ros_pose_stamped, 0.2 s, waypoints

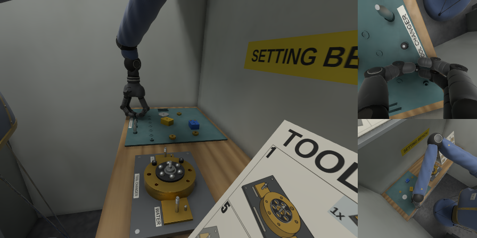R 617 141 19, 0 0 -100, -67 74 0, 4, tips 0 -16 159, 15 10 159, -15 13 161. Camera 394 -649 328, 49 79 -37, 86 -51 5
pose: {position: {x: 0.6168, y: 0.1415, z: 0.0195}, orientation: {x: -0.359, y: 0.933, z: 0.001, w: 0.001}}
gripper: {position: 0.0045}
thumb: {thumb_x: 0.0000, thumb_y: -0.0157, thumb_z: 0.1586}
index: {index_x: 0.0152, index_y: 0.0095, index_z: 0.1591}
middle: {middle_x: -0.0152, middle_y: 0.0131, middle_z: 0.1608}

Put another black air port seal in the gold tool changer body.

pose: {position: {x: 0.6167, y: 0.1414, z: 0.0192}, orientation: {x: -0.359, y: 0.933, z: 0.001, w: 0.001}}
gripper: {position: 0.0000}
thumb: {thumb_x: 0.0000, thumb_y: -0.0138, thumb_z: 0.1578}
index: {index_x: 0.0152, index_y: 0.0100, index_z: 0.1592}
middle: {middle_x: -0.0152, middle_y: 0.0093, middle_z: 0.1594}
